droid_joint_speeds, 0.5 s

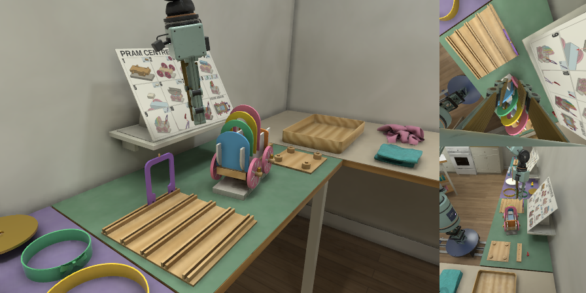R joints -10 43 88 -9 54 -38, 859 104 260, -6 -14 -99, 81 -59 4, 32. Torso joints 192. Base. Camera 302 731 462, 57 -75 -34, -80 -61 0

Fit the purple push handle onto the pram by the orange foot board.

[-0.24, 0.22, -0.28, -0.18, 0.11, -0.62, 0.82, 0.000, 0.000, 0.000, 0.000]
